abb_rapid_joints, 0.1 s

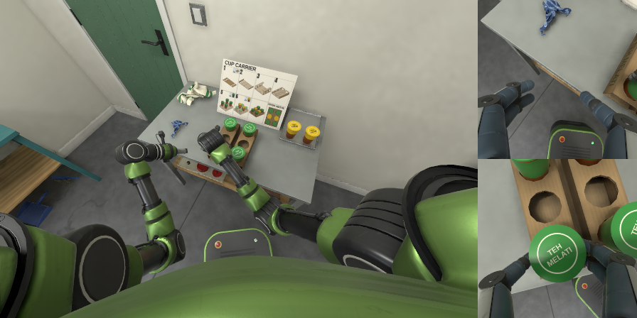R joints -37 16 101 -7 -73 155, 565 57 857, 30 -25 -92, -61 -79 1, 56, tips 0 -37 145, 12 38 147, -12 35 146. L joints 16 2 126 47 -103 87, 527 253 900, 50 3 -87, 5 -100 0, 69, tips 0 44 144, 12 -43 145, -12 -42 145. Torso joints 547. Base. Head -6 60. Camera 100 -6 1536, 50 -5 -87, -10 -99 0
T_ROB_R: MoveAbsJ [-36.6,16.4,101.0,-7.0,-73.2,154.8], vmax, fine, tool0;
T_ROB_R: g_MoveTo 56.4;
T_ROB_R: Set_thumb [0.0,-37.2,144.8];
T_ROB_R: Set_index [11.5,37.6,146.6];
T_ROB_R: Set_middle [-11.5,35.1,146.2];
T_ROB_L: MoveAbsJ [16.2,1.8,125.9,47.0,-103.1,87.0], vmax, fine, tool0;
T_ROB_L: g_MoveTo 69.1;
T_ROB_L: Set_thumb [0.0,43.7,144.2];
T_ROB_L: Set_index [11.5,-42.5,145.3];
T_ROB_L: Set_middle [-11.5,-42.5,145.3];
Set_torso [547.1];
Set_base [0.0,0.0,0.0];
Set_head [-5.9,59.9];

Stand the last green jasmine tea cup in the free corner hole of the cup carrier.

T_ROB_R: g_MoveTo 61.9;
T_ROB_R: Set_thumb [0.0,-40.4,144.9];
T_ROB_R: Set_index [11.5,41.1,146.6];
T_ROB_R: Set_middle [-11.5,38.6,146.2];
T_ROB_L: g_MoveTo 69.6;
T_ROB_L: Set_thumb [0.0,43.8,144.1];
T_ROB_L: Set_index [11.5,-42.3,145.3];
T_ROB_L: Set_middle [-11.5,-42.8,145.3];
Set_base [0.2,0.1,0.0];
Set_head [-6.1,59.8];
